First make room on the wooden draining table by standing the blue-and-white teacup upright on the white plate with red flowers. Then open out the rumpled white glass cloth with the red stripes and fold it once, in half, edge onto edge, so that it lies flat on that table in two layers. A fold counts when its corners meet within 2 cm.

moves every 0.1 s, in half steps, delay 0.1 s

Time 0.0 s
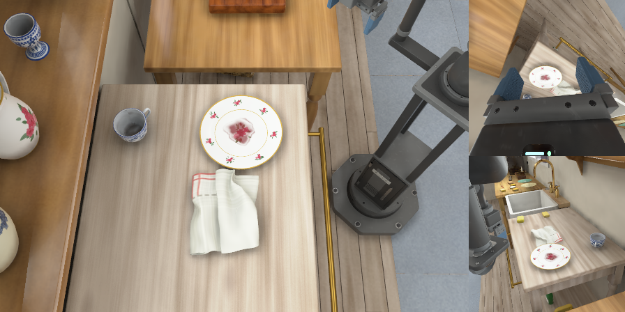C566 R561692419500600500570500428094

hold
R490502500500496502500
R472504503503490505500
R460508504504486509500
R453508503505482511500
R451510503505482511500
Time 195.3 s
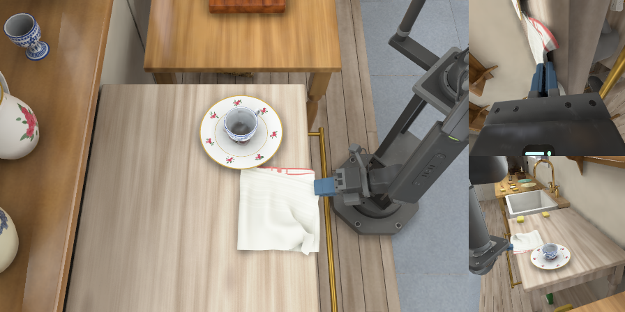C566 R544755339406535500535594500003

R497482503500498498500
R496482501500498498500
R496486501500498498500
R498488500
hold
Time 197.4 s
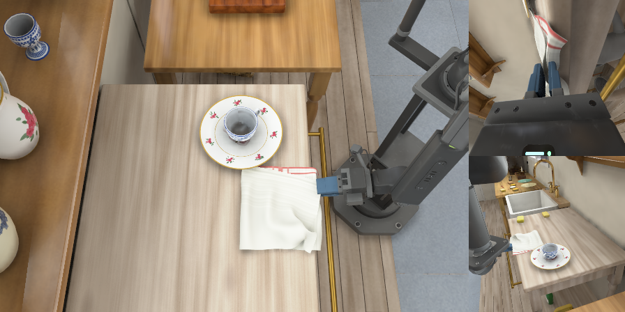C566 R545755340403524499524597500014

hold
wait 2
R502504500
R502506500
R502508500
R502508500
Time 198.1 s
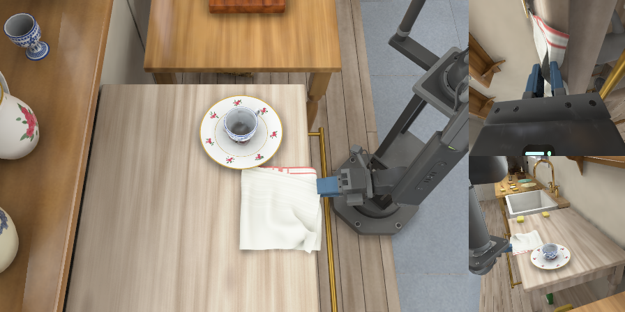C566 R545756340403524499524597500015

R502510500
R502510500
R500512500
R500512498
R500508498
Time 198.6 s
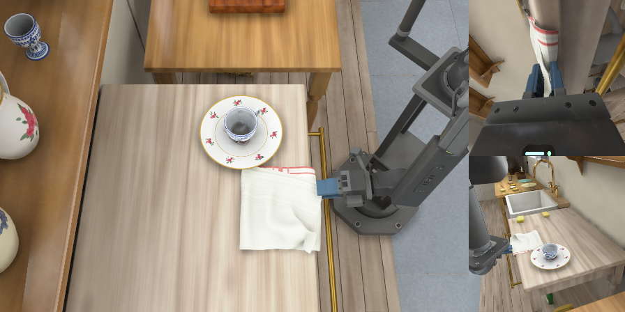C566 R546759340403524499524597500015

hold
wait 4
R500498500
R502496501500500500485
hold
hold
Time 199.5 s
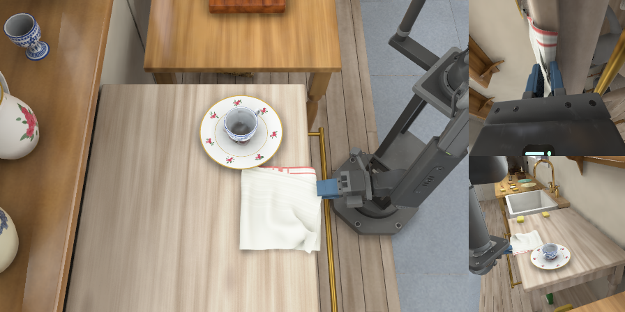C566 R546759340403524499524597500015

hold
hold
hold
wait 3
R500496500500500498500
R498492500
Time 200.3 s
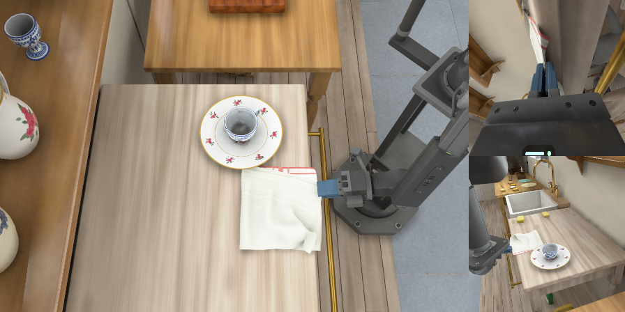C566 R546759340403524499524597500003

R496486501501498496500
R496484501501498496500
R497482503499498496500
R497482503499498496500
R497482503501498496500
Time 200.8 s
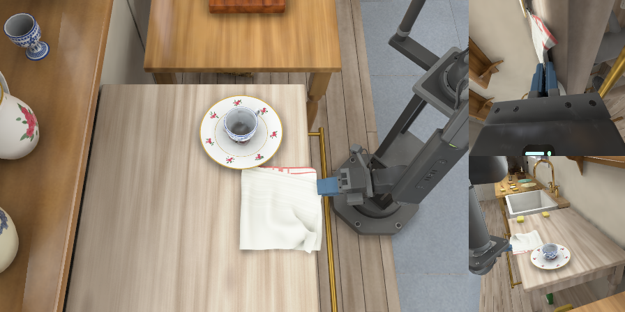C566 R545756340404527498527596500003

R497484503501498496500
R497486503499498496500
R498488500499498496500
hold
hold
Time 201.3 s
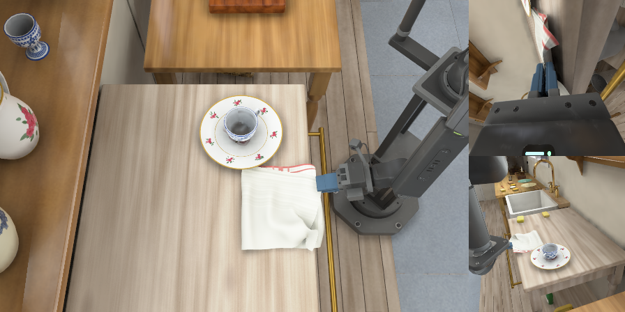C566 R545752340405531496531595501003

hold
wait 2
R502506500500500502500
R504514499501502504500
R505518497501502506500
R505518497499502504500
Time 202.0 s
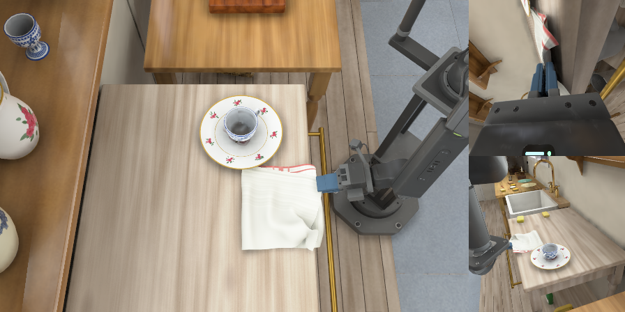C566 R545753340405530497530595501003

R505516497499502504500
R504518499499502504500
R504518499501502504500
R504516499501502504517
R502510500
